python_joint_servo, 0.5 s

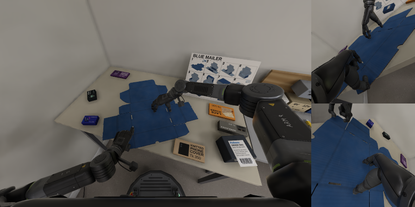R joints 81 24 -106 70 122 -44 -61, 508 -42 833, 0 0 -100, 3 100 0, 92, tips 15 -8 124, 21 97 127, 4 101 126, -13 102 121, -28 101 104. L joints 5 50 -60 136 -25 -63 69, 314 133 824, 33 -8 -94, -92 20 -34, 28, tips 16 -17 107, 16 -77 108, 6 -44 74, -10 -40 66, -21 -39 60. Torso joints 324. Base. Head 0 49. Camera 79 1 1411, 64 0 -76, 0 -100 0
right.servo_j([1.412, 0.422, -1.851, 1.221, 2.135, -0.767, -1.067])
right.gripper.move(0.092)
right.move_thumb(0.015, -0.008, 0.124)
right.move_index(0.021, 0.097, 0.127)
right.move_middle(0.004, 0.101, 0.126)
right.move_ring(-0.013, 0.102, 0.121)
right.move_little(-0.028, 0.101, 0.104)
left.servo_j([0.091, 0.880, -1.040, 2.374, -0.431, -1.105, 1.213])
left.gripper.move(0.028)
left.move_thumb(0.016, -0.017, 0.107)
left.move_index(0.016, -0.077, 0.108)
left.move_middle(0.006, -0.044, 0.074)
left.move_ring(-0.010, -0.040, 0.066)
left.move_little(-0.021, -0.039, 0.060)
torso.move(0.324)
base.move(0.000, 0.000, 0.000)
head.move(-0.002, 0.849)

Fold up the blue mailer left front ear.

right.servo_j([1.346, 0.395, -1.838, 1.152, 2.133, -0.754, -1.122])
right.move_index(0.021, 0.102, 0.125)
right.move_ring(-0.012, 0.102, 0.121)
left.servo_j([-0.023, 0.826, -1.110, 2.337, -0.722, -0.994, 1.265])
head.move(0.000, 0.848)
